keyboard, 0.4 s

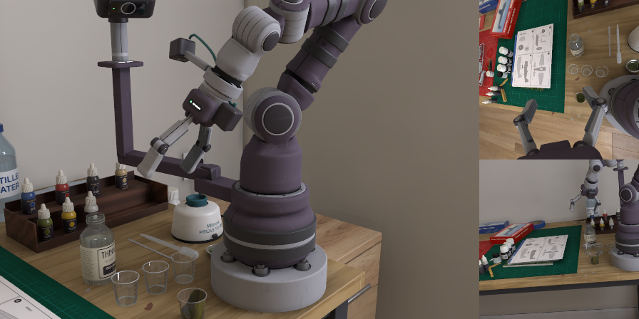R -83 171 594, -54 84 7, 43 20 88, 78. Camera 379, 0 26 97, 100 -1 0

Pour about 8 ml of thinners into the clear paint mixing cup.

> a61 f35 w57 i3 e7 l3
